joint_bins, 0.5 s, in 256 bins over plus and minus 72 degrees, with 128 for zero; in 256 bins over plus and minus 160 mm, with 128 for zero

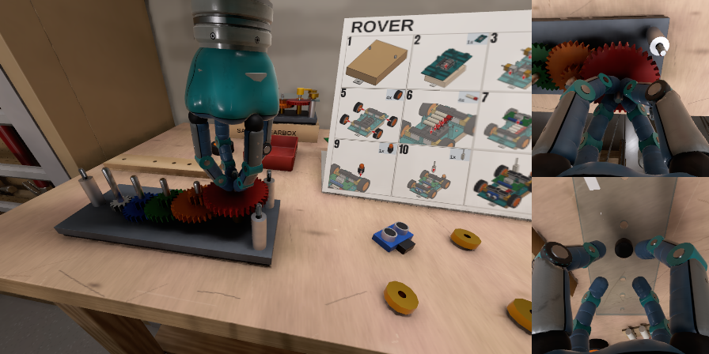R joints 51 90 -64 49 106 -79 52, 380 -740 69, 0 0 -100, 16 -99 0, 40, tips 0 -27 123, 27 0 123, 0 26 124, -27 0 124. L joints 87 23 -74 105 -95 93 37, 359 9 84, 3 6 -100, 48 -88 -4, 2, tips 0 7 123, 9 0 124, 0 -8 124, -7 0 123. Torso joints 405. Base. Head -5 31. Camera 167 -8 200, 85 -8 -52, -9 -100 0

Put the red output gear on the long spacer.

128 128 128 128 128 128 128 80 128 128 128 128 128 128 128 128 128 128 128 128 128 128 128 128 128 128 128 0 128 128 128 128 128 128 129 128 128 128 128 128 128 128 128 128 128 128
